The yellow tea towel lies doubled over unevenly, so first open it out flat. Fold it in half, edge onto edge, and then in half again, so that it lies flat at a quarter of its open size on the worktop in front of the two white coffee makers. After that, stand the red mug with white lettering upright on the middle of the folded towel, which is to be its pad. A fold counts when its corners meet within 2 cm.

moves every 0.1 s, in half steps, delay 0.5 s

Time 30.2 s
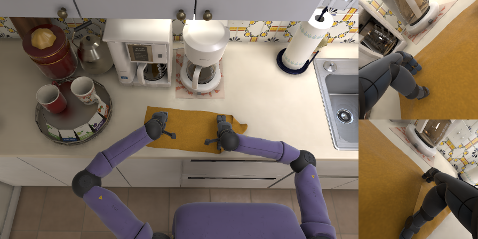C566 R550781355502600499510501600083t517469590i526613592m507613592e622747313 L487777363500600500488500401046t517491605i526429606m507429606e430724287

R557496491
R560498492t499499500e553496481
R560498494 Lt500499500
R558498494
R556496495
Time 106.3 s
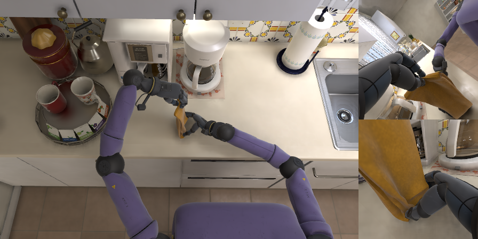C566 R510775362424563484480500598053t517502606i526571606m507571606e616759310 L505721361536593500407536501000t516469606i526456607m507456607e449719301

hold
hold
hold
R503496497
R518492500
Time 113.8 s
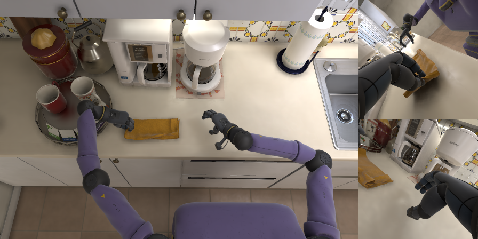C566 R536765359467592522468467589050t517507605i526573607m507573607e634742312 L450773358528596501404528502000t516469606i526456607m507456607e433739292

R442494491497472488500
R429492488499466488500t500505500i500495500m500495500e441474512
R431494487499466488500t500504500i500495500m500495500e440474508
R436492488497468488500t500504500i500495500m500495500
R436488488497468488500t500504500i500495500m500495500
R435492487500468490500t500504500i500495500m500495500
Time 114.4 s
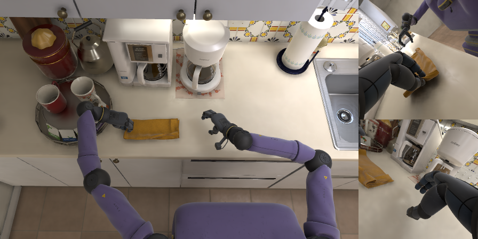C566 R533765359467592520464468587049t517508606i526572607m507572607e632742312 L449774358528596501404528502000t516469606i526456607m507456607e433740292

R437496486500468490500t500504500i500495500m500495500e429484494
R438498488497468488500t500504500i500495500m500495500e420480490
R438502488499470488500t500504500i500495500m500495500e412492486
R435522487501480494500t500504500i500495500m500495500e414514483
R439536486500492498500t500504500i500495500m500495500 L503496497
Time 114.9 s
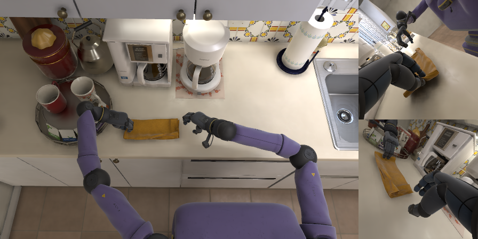C566 R515764356474596509435476572034t517515606i526564607m507564607e615735314 L449774358528596501404528502000t516469606i526456607m507456607e433740292

R460540489500498500500t500505500i500495500m500495500
R482534492t500505500i500495500m500495500
R497528495t500505500i500495500m500495500
R501524498t500505500i500495500m500495500
R503514497t500505500i500495500m500495500
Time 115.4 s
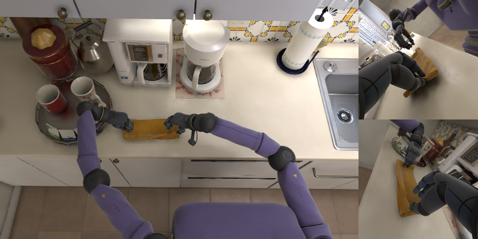C566 R497766353482598502417484553021t517520606i526556607m507556607e594733311 L449774358528596501404528502000t516469606i526456607m507456607e433740292

R503498495t500505500i500495500m500495500
R503472495t500505500i500495500m500495500
R507448496500502500500t500505500i500495500m500495500
R532446505501510504500t500505500i500496500m500496500
R562458512500518510500t499506500e574474519
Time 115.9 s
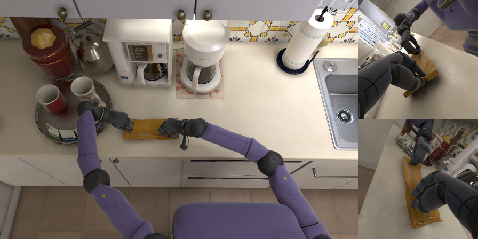C566 R491775352482598501416484552007t517527606i526549607m507549607e588738309 L449774358528596501404528502000t516469606i526456607m507456607e433740292

R587472519501526514500t499507499i500497499m500497499e600484522
R597482518502530516500t499508499e607504518
R605488520502532516500t500508497i500493496m500494497
R607490518502532516500t502520491i500486492m500491495
R609486517502532516500t504530484i500479486m500487493
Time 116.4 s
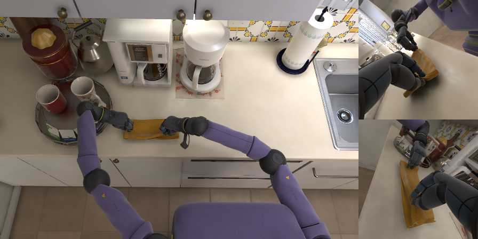C566 R494768352481598502418483555000t517531606i526543607m507543607e591734310 L449774358528596501404528502000t516469606i526456607m507456607e433740292

R603486517500530516500t500501499i500502499m500502499
R566490511500518510500t500499500i500503500m500503500
hold
R501498498500500500500t502518493i500489494m500494497 L501498496
Rt502522490i500486492m500492496
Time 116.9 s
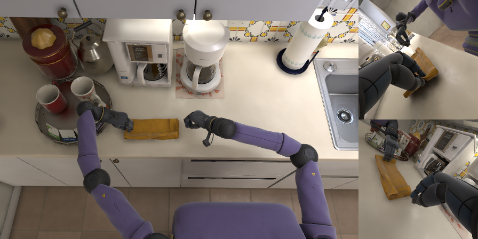C566 R518763358469595511439472574000t517535606i526542607m507542607e620734314 L449774358528596500404528502000t516469606i526456607m507456607e433740292

Rt502520491i500487492m500493496
Rt502513495i500491495m500496498
Rt502514494i500490494m500495497
hold
Rt502514494i500491495
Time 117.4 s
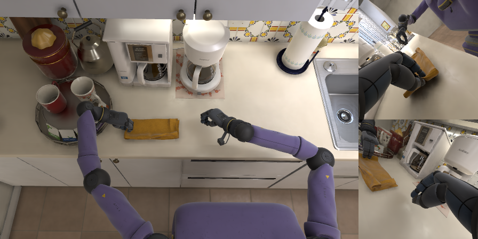C566 R532762361464592516452467581000t517537605i526544607m507544607e633737312 L449774358528596501404528502000t516469606i526456607m507456607e433740292

Rt502515493i500490494
hold
Rt502516493i500489494
Rt502517492i500488493m500494497
Rt502518492
Rt502517492
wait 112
Lt503474488i500514491m500507496
Lt501494496i500497497m500492499
Lt500513500i500482500m500480500
Lt500518500i500480500m500483500
Lt500520501i500482500m500484500
Lt500510500i500491500m500492500
Li500496500
Li500499500
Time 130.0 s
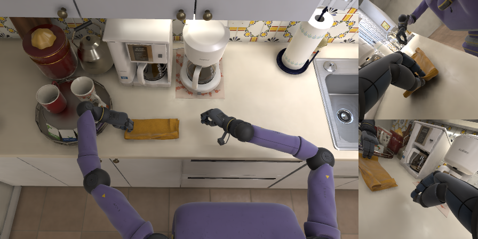C566 R532762361464592516452467581000t517539605i526543606m507543606e633737312 L449774358528596501404528502000t516469606i526455607m507455607e433740292

hold
hold
Lt500499500
hold
L503482495
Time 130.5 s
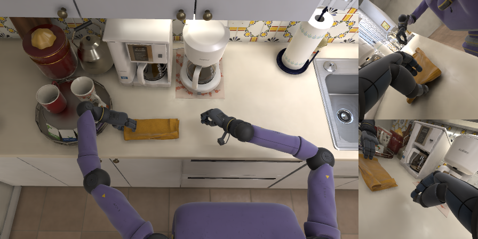C566 R532762361464592516452467581000t517539605i526543606m507543606e633737312 L449774358528596501404528502037t517486606i526434607m507434607e433740292

L501462494
L500448492500496500500
L500442490500492500500
L497432488500486500500
L497424486500478500500e475468473
L501442487500482500500e480474478
L502474491e496492491
hold
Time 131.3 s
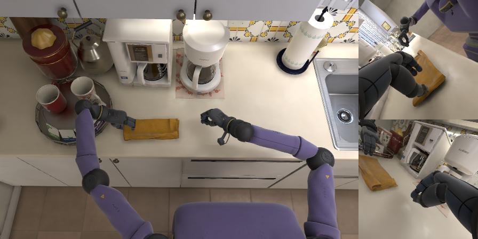C566 R532762361464592516452467581000t517539605i526543606m507543606e633737312 L449768358528596501404528501036t517485606i526434607m507434607e432738291

hold
hold
hold
hold
hold
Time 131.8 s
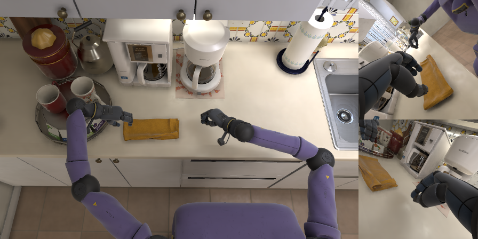C566 R532762361464592516452467581000t517539605i526543606m507543606e633737312 L448754356527596504405527488036t517485606i526434607m507434607e427733285

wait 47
L488484495497486495500t500512500i500488500m500488500
L475472491495472489500t500521500i500476500m500477500
L469466491494466485500t500531495i500467494m500469496
L471466490494468485500t501531490i500466487m500470490
L473466492494468485500t498524487
L475464489494466485500t500515489m500487491
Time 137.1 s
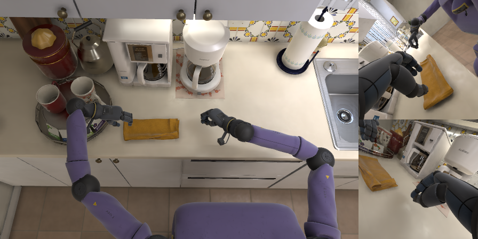C566 R532762361464592516452467581000t517539605i526543606m507543606e633737312 L448754356528596504405528487037t517486606i526434607m507434607e427733285

L473466490494466485500t499507494
L471468490495468487500t501503497m500497498
L471468490495468487500
L470466493494466485500
L470468493494466485500
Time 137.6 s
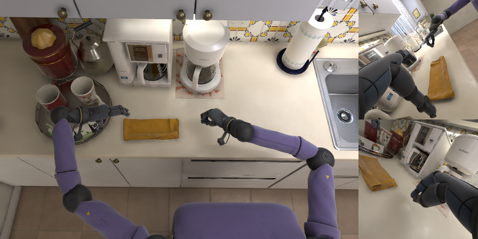C566 R532762361464592516452467581000t517539605i526543606m507543606e633737312 L440746354539592509418539458083t516525597i526394597m507394597e421733277

L470470495494468485500
L470474495494468485500
L470476497495468487500
L466478496495468487500
L464480496494468485500
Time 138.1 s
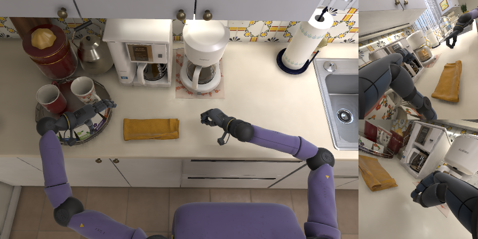C566 R532762361464592516452467581000t517539605i526543606m507543606e633737312 L431738353547587517441545433083t517529592i526390594m507390594e416733266

L460482497494466485500
L461482499495466487500
L459484499495468487500
L456488498494468485500
L457490500494466485500
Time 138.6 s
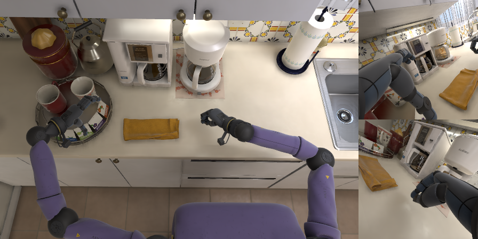C566 R532762361464592516452467581000t517539605i526543606m507543606e633737312 L422732352552581528470547417083t517529592i526390594m507390594e413733258

L457490502495466487500
L460490503495468487500
L459490501495468487500
L457488500494466485500
L457488500494466485500
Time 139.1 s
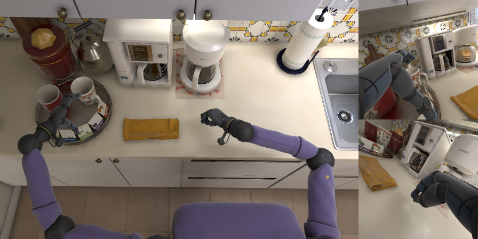C566 R532762361464592516452467581000t517539605i526543606m507543606e633737312 L410728353552576539504544410083t517529592i526390594m507390594e412733252

L458490504495468487500
L460492505495468487500
L462498505494468485500
L462502505494466485500
L461502509495466487500
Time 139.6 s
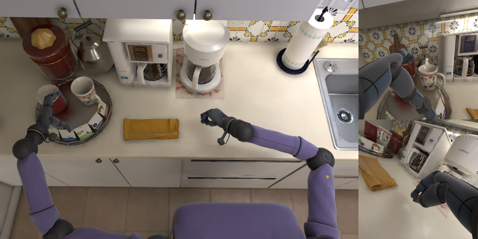C566 R532762361464592516452467581000t517539605i526543606m507543606e633737312 L398726355548571551537536415083t517529592i526390594m507390594e411733249

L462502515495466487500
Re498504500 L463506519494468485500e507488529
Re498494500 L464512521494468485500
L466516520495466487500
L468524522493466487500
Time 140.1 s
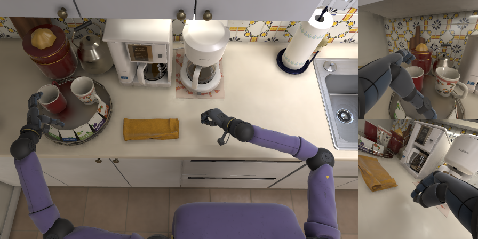C566 R532762361464592516452467581000t517539605i526543606m507543606e633737312 L386726357540568561566525429083t517529592i526390594m507390594e411733250

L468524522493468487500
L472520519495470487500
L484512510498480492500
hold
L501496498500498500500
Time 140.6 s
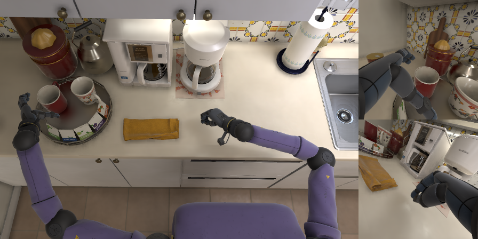C566 R532762361464592516452467581000t517539605i526543606m507543606e633736312 L376730363529567568587511452083t517529592i526390594m507390594e413731256

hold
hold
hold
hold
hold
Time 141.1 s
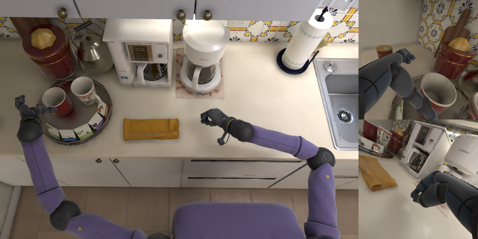C566 R532762361464592516452467581000t517539605i526543606m507543606e633736312 L370734367522567571595503468083t517529592i526390594m507390594e415730263

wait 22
L505498497
L521514503
L533530511
L531532517
L520526522
L516522525
L514520525
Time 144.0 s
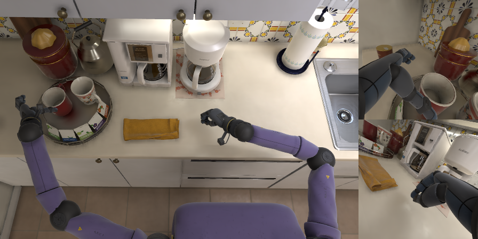C566 R532762361464592516452467581000t517539605i526543606m507543606e633736312 L371735367522567571595502468083t517529592i526390594m507390594e415730263

L511520522
L509518520
L505510511
hold
hold
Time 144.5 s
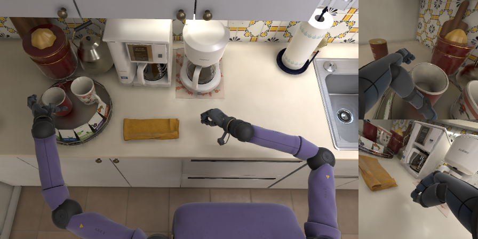C566 R532762361464592516452467581000t517539605i526543606m507543606e633736312 L377743373522567571595503468083t517529592i526390594m507390594e415732264

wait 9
Lt501499500
hold
hold
hold
Lt499500500
hold
hold
hold
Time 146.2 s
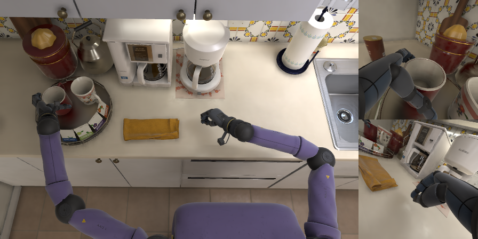C566 R532762361464592516452467581000t517539605i526543606m507543606e633736312 L378747377522567571595503468083t518529592i526390594m507390594e417733268

hold
Lt500500501
hold
hold
hold
hold
hold
Lt500500499
hold
hold
hold
hold
Lt501500500
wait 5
Lt500500501
hold
hold
hold
hold
Lt499500500
hold
Lt499500499
hold
hold
Lt501500500
hold
hold
hold
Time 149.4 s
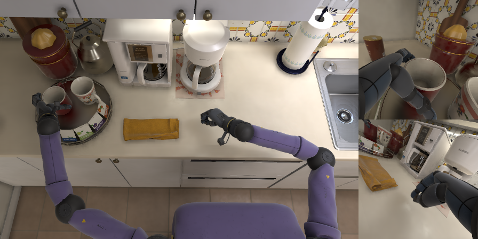C566 R532762361464592516452467581000t517539605i526543606m507543606e633736312 L378747377522567571595503468083t516529592i526390594m507390594e417733268

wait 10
Lt501500500
hold
hold
hold
hold
hold
hold
hold
hold
hold
Lt500501500
hold
hold
L504492499487500505500t498500500
L502490501472500513500t498499500
L505488505467500516500
L505488505471498515500t499499500
L504490501482498510500t501500500
Lt502500500
hold
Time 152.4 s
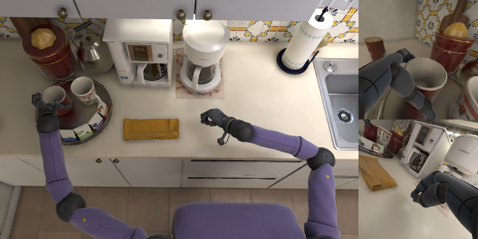C566 R532762361464592516452467581000t517539605i526543606m507543606e633736312 L377747377520572566595503468083t516530592i526390594m507390594e418732270

Lt502500500
hold
hold
hold
L506496499
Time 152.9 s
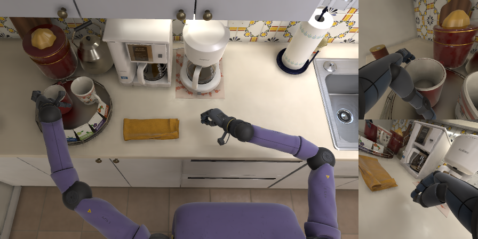C566 R532762361464592516452467581000t517539605i526543606m507543606e633736312 L377746378513584553594506468083t516529592i526390594m507390594e423728278

hold
hold
hold
hold
hold
hold
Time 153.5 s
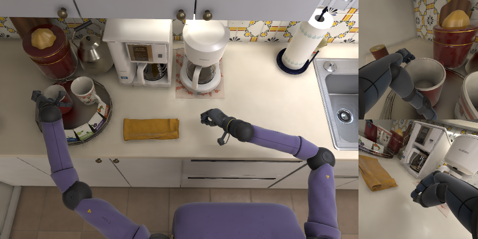C566 R532762361464592516452467581000t517539605i526543606m507543606e633736312 L378746378513584553594506468083t517529592i526390594m507390594e423728278

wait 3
Li500507505m500507505
Li500512509m500512509
Li500512508m500512508
Li500512507m500512507
Li500512505m500512505
Li500511503m500511503
Li500505501m500510502
Lt500496503i500499500m500498500
Lt500489507i500505501m500500501
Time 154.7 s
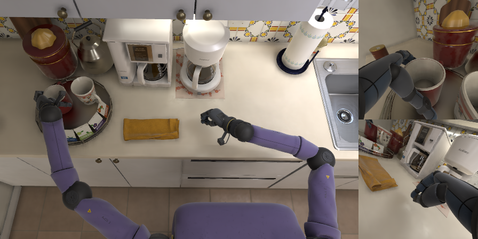C566 R532762361464592516452467581000t517539605i526543606m507543606e633736312 L378746378513584553594506468083t517529592i526401602m507401602e423728278

Lt500482510i500512501m500504501
Lt500484508i500516501m500506501
Lt500487505i500522500m500511501
Lt500485504i500523499m500511500
Lt500486504i500524499m500512501
Li500521499m500511500
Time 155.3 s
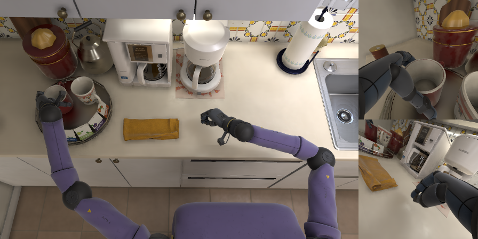C566 R532762361464592516452467581000t517539605i526543606m507543606e633736312 L378746378513584553594506468083t517524597i526410606m507410606e423728278

hold
Lt499488503
hold
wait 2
Lt498490502i500523500
hold
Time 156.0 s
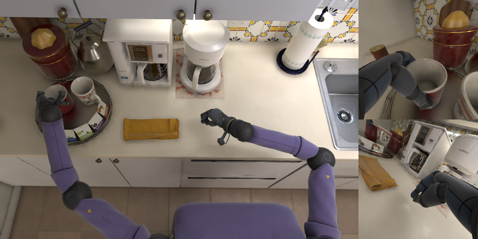C566 R532762361464592516452467581000t517539605i526543606m507543606e633736312 L378746378513584553594506468083t518512603i526414606m507414606e423728278

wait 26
L503484495
L503468493
L505456485
L506450474
L505450462e486482477
L505454462
L504470472
Lt502490502i500524500
hold
